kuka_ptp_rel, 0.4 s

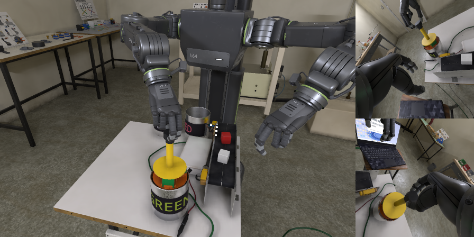R joints 94 -1 -96 52 95 -51 3, 633 121 915, 0 0 -100, 64 77 0, 24, tips 13 19 104, 20 55 105, 5 56 105, -8 36 47, -18 35 43. L joints 110 70 -116 93 112 -48 -26, 548 340 902, 0 0 -100, -77 64 0, 44, tips 13 -11 104, 20 -68 106, 5 -68 105, -8 -34 55, -19 -34 49. Torso joints 623. Base. Camera 1010 344 1196, -77 -42 -48, -48 87 2

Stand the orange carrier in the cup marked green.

R: PTP_REL {A1 -0.66, A2 -0.21, A3 -0.23, A4 -0.24, A5 -0.36, A6 0.57, A7 -0.01}
R: GRIP(8.8)
L: GRIP(44.5)
